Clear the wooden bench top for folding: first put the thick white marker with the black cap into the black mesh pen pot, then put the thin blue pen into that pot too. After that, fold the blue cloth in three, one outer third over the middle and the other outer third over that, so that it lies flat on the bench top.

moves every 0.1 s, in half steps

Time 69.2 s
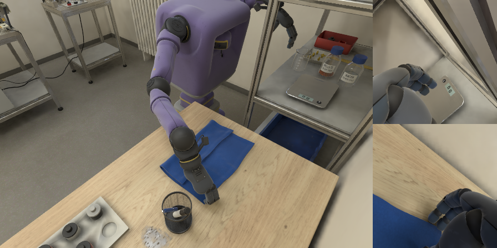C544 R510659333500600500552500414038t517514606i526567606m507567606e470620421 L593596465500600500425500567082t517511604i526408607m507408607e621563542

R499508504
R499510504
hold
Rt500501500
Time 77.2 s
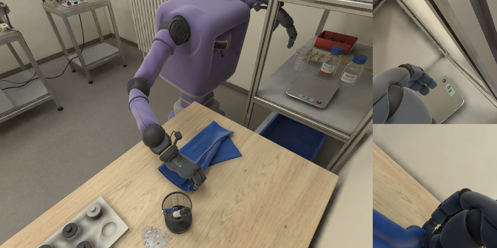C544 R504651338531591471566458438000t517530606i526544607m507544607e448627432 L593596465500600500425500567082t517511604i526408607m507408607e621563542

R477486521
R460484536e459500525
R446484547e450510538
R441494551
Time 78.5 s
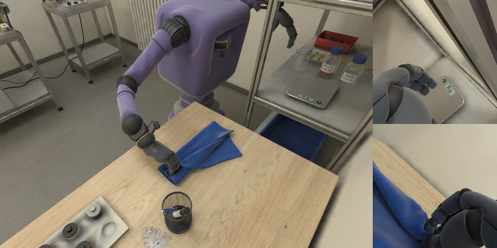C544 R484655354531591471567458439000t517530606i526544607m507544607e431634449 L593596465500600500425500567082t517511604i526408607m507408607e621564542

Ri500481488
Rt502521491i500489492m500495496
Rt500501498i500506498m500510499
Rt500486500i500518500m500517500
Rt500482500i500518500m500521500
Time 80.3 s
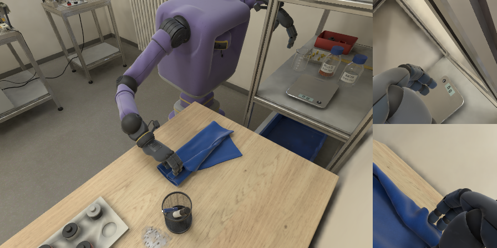C544 R484653354531591471567458439038t517513605i526567607m507567607e431633449 L593596465500600500425500567082t517511604i526408607m507408607e621564542

R516454514503506503500t500501500
R543456522508512506500
R570464529513516509500
R594474535517520510500e514466465
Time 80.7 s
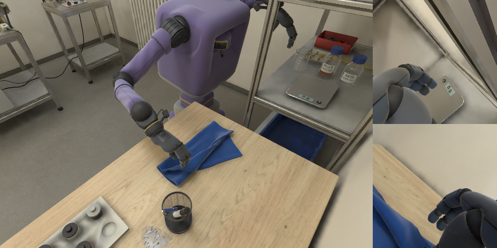C544 R493645358525593475563464431038t517514606i526567607m507567607e429627447 L593596466500600500425500567082t517511604i526408607m507408607e621564542

R601480537518522512500e527464453
R585486531515520508500
R561492525510516506500
R549496522509512504500
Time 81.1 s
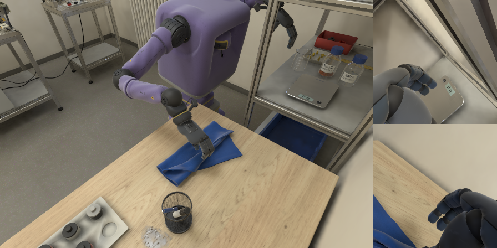C544 R511643365515597482555477419038t517514606i526567607m507567607e434619438 L593596465500600500425500567082t517511604i526408607m507408607e621563542

R549496520507510504500
R546498519508510506500
R544502519508510506500
R547504521507510504500e557558483
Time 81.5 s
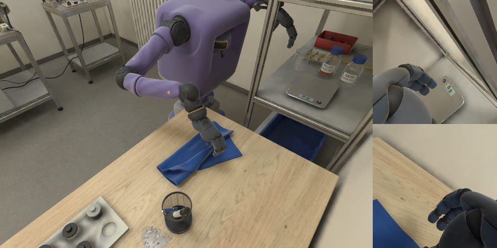C544 R520644368509599487548484414038t517514606i526567607m507567607e440615432 L593596466500600500425500567082t517511604i526408607m507408607e621563542

R551504522507510504500e569570486
R558508524510510506500e581564485
R569514527513514509500
R572520528513518509500
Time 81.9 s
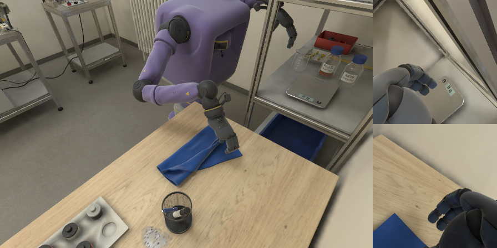C544 R533647372504600495541494409038t517514606i526567607m507567607e457628428 L593596466500600500425500567082t517511604i526408607m507408607e621563542

R556514522508514508500
R531510515505508505500
R510502508502504501500
hold
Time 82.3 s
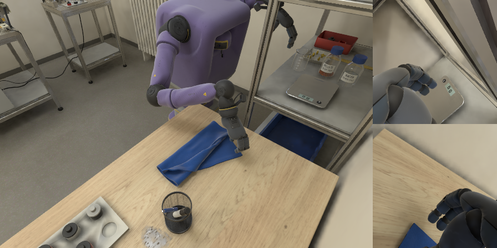C544 R541650375500600500534500406038t517514606i526567607m507567607e467632427 L593596466500600500425500567082t517511604i526408607m507408607e621563542

hold
hold
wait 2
R498498501
hold
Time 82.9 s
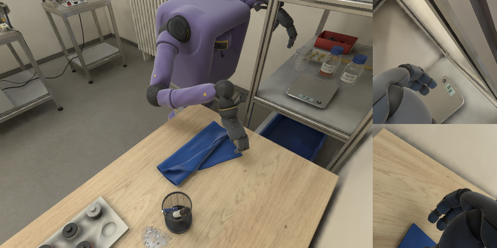C544 R540650375500600500534500406038t517514606i526567607m507567607e467632427 L593596466500600500425500567082t517511604i526408607m507408607e621563542

hold
hold
R501506502
R503528497
R507544496501500502500
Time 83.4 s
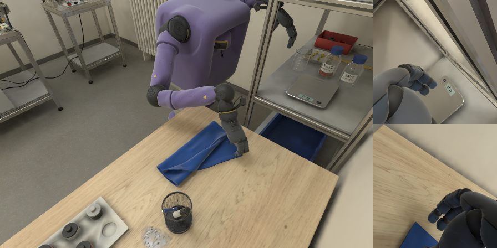C544 R541654374500600500534500406038t517514606i526567607m507567607e467633427 L593596466500600500425500567082t517511604i526408607m507408607e621563542

R506544498
R502532501
R499518502
R499508502
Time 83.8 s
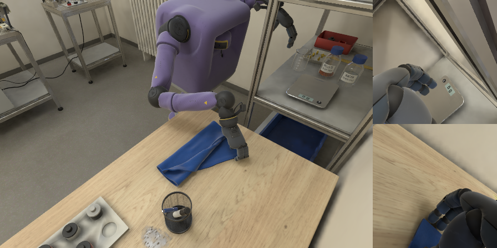C544 R542659374500600500534500406038t517514605i526567607m507567607e468635429 L593596466500600500425500567082t517511604i526408607m507408607e621563542

hold
hold
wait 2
Rt500505500i500495500m500495500
hold
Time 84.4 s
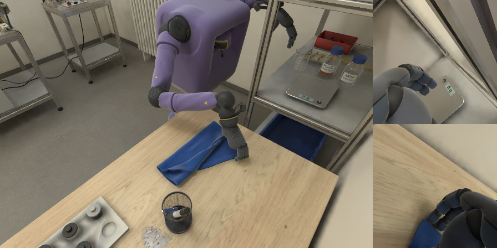C544 R542659373500600500534500406036t517513605i526565607m507565607e468635429 L593596466500600500425500567082t517511604i526408607m507408607e621564542

R499506504i500494500m500494500
Rt500501500i500494500m500494500
R499504502i500494500m500494500
Ri500494500m500494500
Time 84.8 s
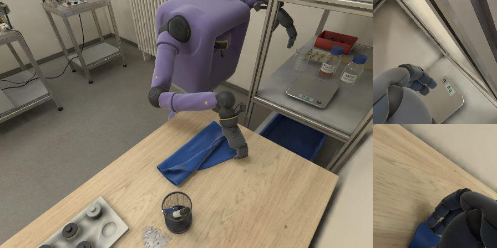C544 R542659373500600500534500406029t516513605i526558607m507558607e468635429 L593596466500600500425500567082t517511604i526408607m507408607e621564541

Ri500494500m500494500
Rt500501500i500494500m500494500
Ri500494500m500494500
Ri500494500m500494500
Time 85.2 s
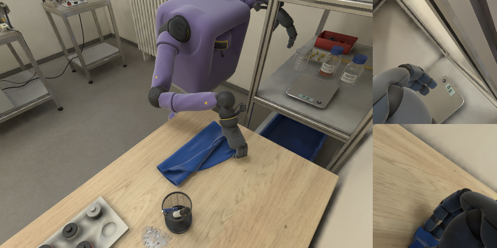C544 R542659373500600500534500406022t517513605i526551607m507551607e468635429 L593596466500600500425500567082t517511604i526408607m507408607e621563542

Ri500494500m500494500
Ri500494499m500494499
Ri500494499m500494499
Ri500494500m500494500
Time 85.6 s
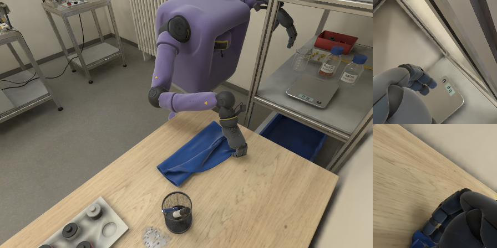C544 R542659373500600500534500406015t517513605i526544606m507544606e468635429 L593596466500600500425500567082t517511604i526408607m507408607e621563542

hold
Rt501513499i500496498m500498499
Rt501524495i500490493m500495496
Rt503534491i500484489m500491495
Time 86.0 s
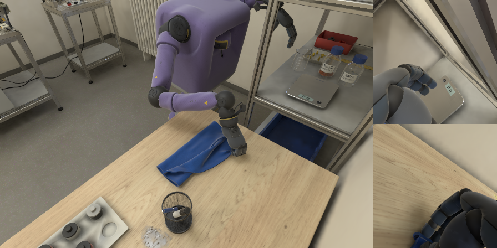C544 R542659374500600500534500406002t517522605i526539605m507539605e468635429 L593596466500600500425500567082t517511604i526408607m507408607e621563542

Ri500485490m500492496
R499504502t503526491i500485491
Rt503526490m500492496
Rt503527490i500484490
hold
R501496504500498500500
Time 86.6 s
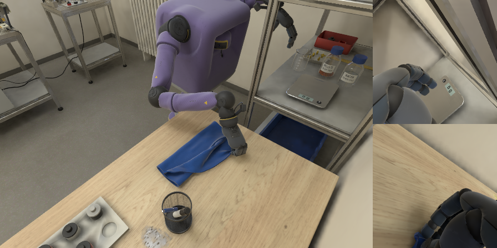C544 R542659374500600500534500406000t516524605i526538605m507538605e468635429 L593596466500600500425500567082t517511604i526408607m507408607e621563542

R503494510498494499500t503528490
R505486519495486495500
R508472531492478494500
R512462536490472492500t503527489
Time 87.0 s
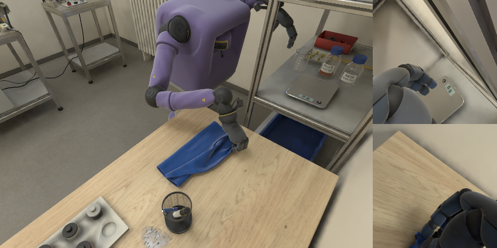C544 R543656378503600496545495411000t516525605i526539606m507539606e465635429 L593596465500600500425500567082t517511604i526408607m507408607e621563542

R511462543490470492500
R506466544492470492500t503527489
R502472547492470492500
R502474545492472492500
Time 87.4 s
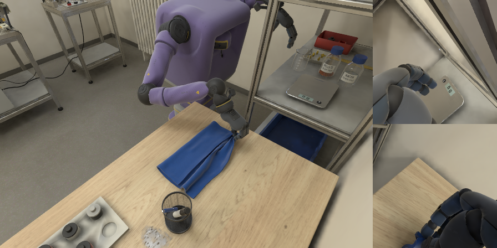C544 R545649387510599490563486424000t517525605i526539606m507539606e457632430 L593596466500600500425500567082t517511604i526408607m507408607e621563542

R502480537494478493500
R500488523497488497500
R499494513498494499500
R499496504
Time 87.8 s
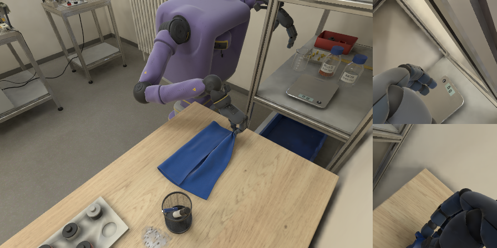C544 R545648391513598488569482430000t517525605i526539606m507539606e453631431 L593596465500600500425500567082t517511604i526408607m507408607e621563542

R501496502500500500500
R501496502
hold
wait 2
R488496509498498499500
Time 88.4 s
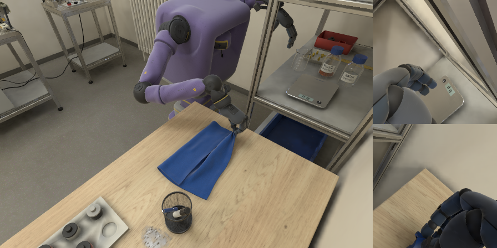C544 R545648391513598488569483430000t517525605i526539606m507539606e453631431 L593596465500600500425500567082t517511604i526408607m507408607e621563542

R478494518493496496500
R470494527490494492500e445466513
R467496530489492490500e436452515
R465498532489492490500m500491495
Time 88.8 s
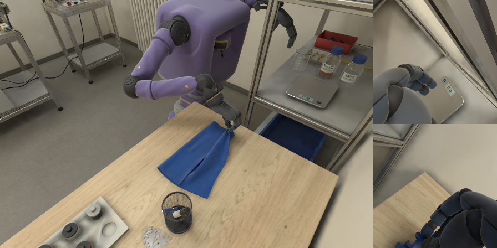C544 R540647395518597483571475434000t517525605i526539606m507539606e442623434 L593596466500600500425500567082t517511604i526408607m507408607e621563542

R468504534489492490500e447476527
R471508531490492492500e460512536
R472512528490492492500e467542548
R470516529490492492500e470552558
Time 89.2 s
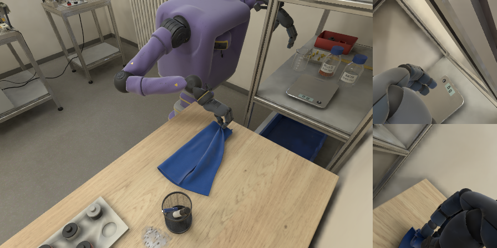C544 R534649401526594476573465441000t517526605i526539606m507539606e432624442 L593596465500600500425500567082t517511604i526408607m507408607e621564542

R470524527492494492500
R475526523492494494500
R484518517
R490510511498498499500
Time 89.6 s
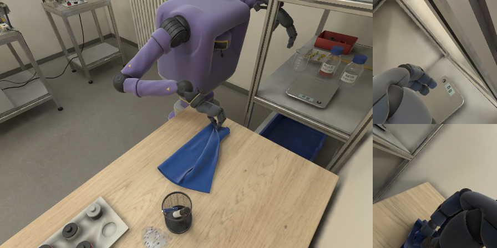C544 R529654405531591472574459446000t517526605i526539606m507539606e427632452 L593596466500600500425500567082t517511604i526408607m507408607e621563542

hold
hold
R499496502498500501500
hold
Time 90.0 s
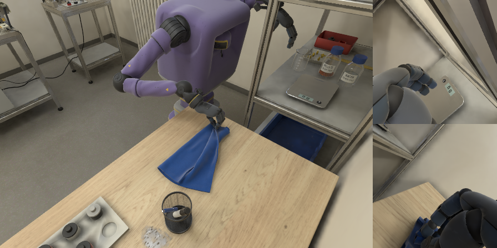C544 R529655405531591472574458447000t517526605i526539606m507539606e426632454 L593596465500600500425500567082t517511604i526408607m507408607e621563542

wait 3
R501498504
hold
R501498504
hold
hold
Rt502526490
Rt502520493i500490493m500497497
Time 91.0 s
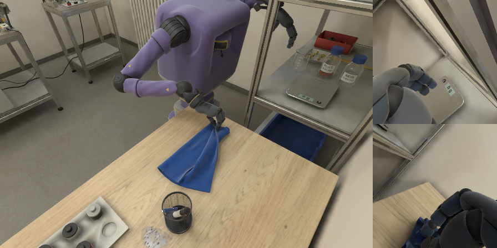C544 R529655406531591472574458447000t517526605i526539606m507539606e427633454 L593596466500600500425500567082t517511604i526408607m507408607e621563542

Rt500505499i500508499m500512501
Rt499490501i500520501m500522501
Rt499486500i500523500m500525500
Rt500485500i500520499m500520499
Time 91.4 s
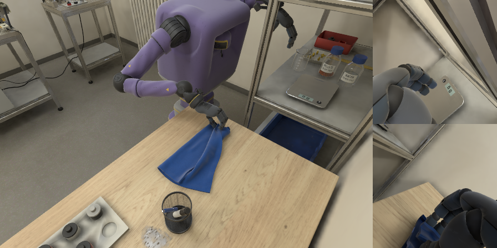C544 R529655406531591472574458447027t517518606i526561607m507561607e427633454 L593596466500600500425500567082t517511604i526408607m507408607e621563542

Rt500493500i500510499m500510499
Ri500503500m500503500
hold
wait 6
R499490502
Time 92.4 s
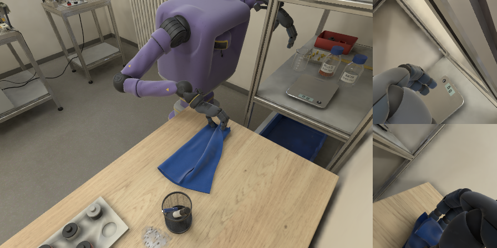C544 R529655406531591472574458447037t517514606i526566607m507566607e427633454 L593596466500600500425500567082t517511604i526408607m507408607e621563542

R499482502
R496468499
R492458494502500501500
R486460471505502505500
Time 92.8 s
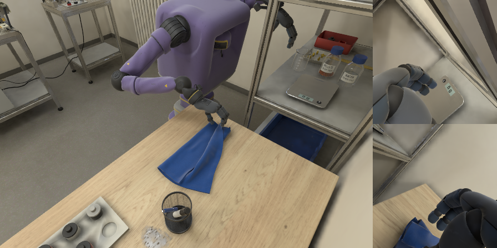C544 R528649404530591473574460447037t517514606i526566607m507566607e426629452 L593596466500600500425500567082t517511604i526408607m507408607e621563542

R481466445508504508500
R477472423509504512500
R476480409512502513500
R474484401512502513500
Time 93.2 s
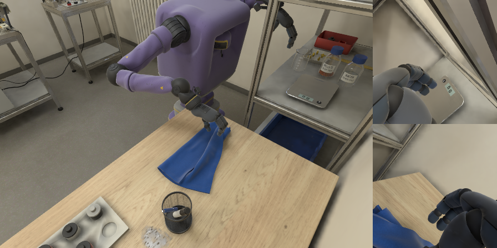C544 R523644386522596480576471442037t517514606i526566607m507566607e427616443 L593596465500600500425500567082t517511604i526408607m507408607e621563542

R471486400512504513500
R472492402512504513500
R470498402512504513500
R469502407511504511500e562398452
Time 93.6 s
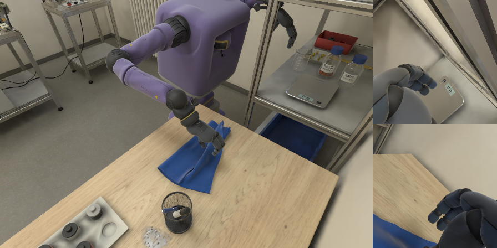C544 R516644365512599489577484438037t517514606i526566607m507566607e435597432 L593596465500600500425500567082t517511604i526408607m507408607e621563542

R470506411509506512500e575420455
R473512414509506512500e586450456
R476514419509504512500e590480457
R481516435509502510500
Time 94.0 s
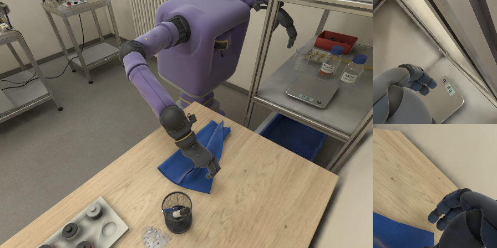C544 R511647347503600497576496435037t517514606i526566607m507566607e452585423 L593596465500600500425500567082t517511604i526408607m507408607e621563542

R489512457506502509500
R492506479503502505500
R497500495
hold
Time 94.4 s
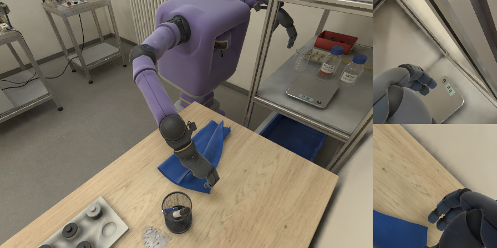C544 R510650342500600501576500435037t517514606i526566607m507566607e461587420 L593596466500600500425500567082t517511604i526408607m507408607e621563542

hold
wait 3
R497494505
hold
hold
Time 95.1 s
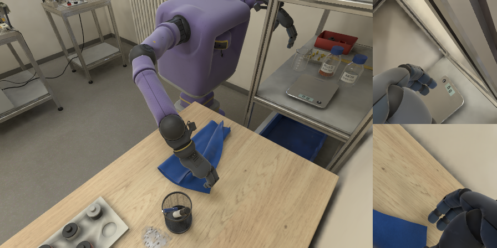C544 R510650342500600500576500435037t517514606i526566607m507566607e460587420 L593596465500600500425500567082t517511604i526408607m507408607e621563542

hold
R502498506
R512520505
R519542503
R519546503498502501500
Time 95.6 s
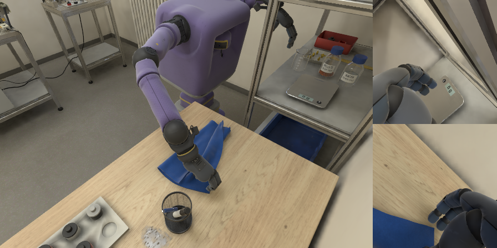C544 R513656342500600500576500434037t517514606i526566607m507566607e463589419 L593596465500600500425500567082t517511604i526408607m507408607e621563542

R511538503
R503522505
R501506504
R497506505
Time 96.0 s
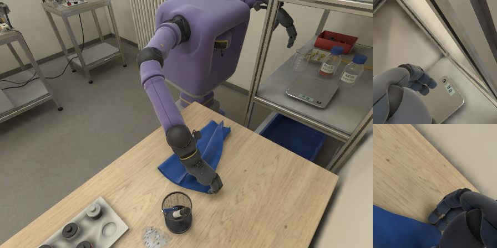C544 R514660342500600500575500434038t516513606i526566606m507566606e467590418 L593596466500600500425500567082t517511604i526408607m507408607e621563542

hold
R497506505t501502500
hold
Rt500507500i500495500m500495500
Rt500506500
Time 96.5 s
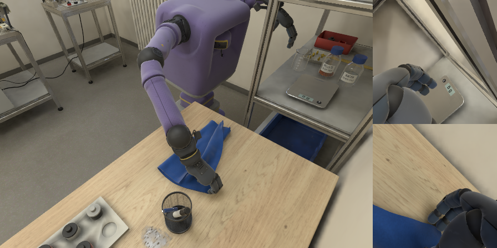C544 R514660342500600500575500434036t517513606i526564607m507564607e467590418 L593596466500600500425500567082t517511604i526408607m507408607e621563542

R497504505i500495500m500495500
Rt500501500i500495500m500495500
R499504504i500495500m500495500
R499502504i500495500m500495500
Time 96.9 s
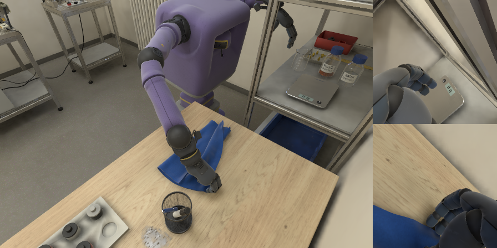C544 R514660342500600500575500434029t516513606i526558606m507558606e467590418 L593596466500600500425500567082t517511604i526408607m507408607e621563542

Ri500495500m500495500
Rt500501500i500495500m500495500
Ri500495500m500495500
Ri500495500m500495500
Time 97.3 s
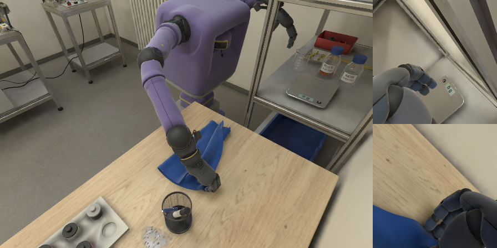C544 R514660342500600500575500434024t516513606i526552606m507552606e467589418 L593596466500600500425500567082t517511604i526408607m507408607e621563542

Ri500495500m500495500
R497504505i500495500m500495500
Ri500495500m500495500
Ri500495500m500495500
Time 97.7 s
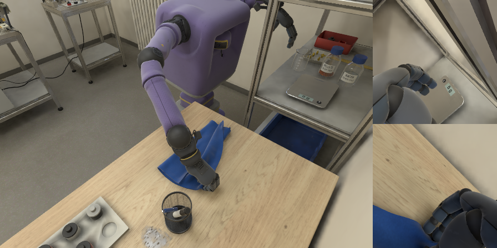C544 R514660342500600500575500434018t516513606i526546606m507546606e467590418 L593596466500600500425500567082t517511604i526408607m507408607e621563542

Ri500495500m500495500
Ri500495500m500495500
Rt501510499i500497499m500499499
Rt501522496i500492495m500496498
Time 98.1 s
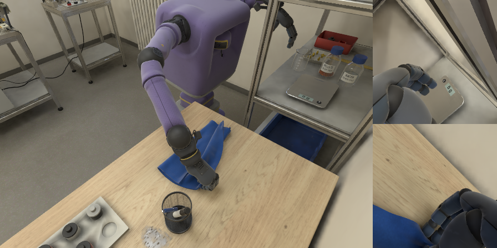C544 R514660342500600500575500434011t517515606i526541606m507541606e467590418 L593596466500600500425500567082t517511604i526408607m507408607e621563542

Rt503531492i500486491m500493496
Rt503530490i500484490m500492496
hold
Rt503525491i500485491m500492497
Rt503526490i500484490
Rm500491496
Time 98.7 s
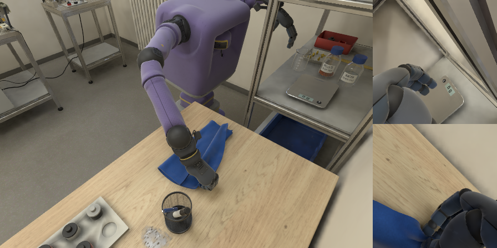C544 R514660342500600500575500434000t517524605i526539605m507539605e467590418 L593596466500600500425500567082t517511604i526408607m507408607e621563542

Rt503527490
R499494504
R494486510499502498500
R484476517497504495500t503528490
R468458529493506489500t503528489e425480522 Le499502498
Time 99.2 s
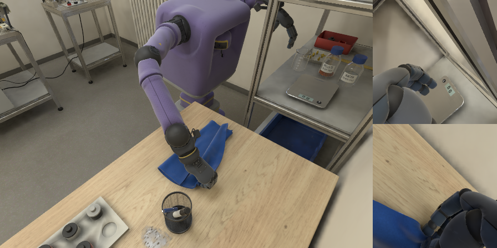C544 R513658343501600499574498433000t517525605i526539606m507539606e463587419 L593596465500600500425500567082t517511604i526408607m507408607e621563542

R456446539490508484500e396496536
R451456540487510481500e387524549
R448474539487510481500e392560554
R450488538489510480500
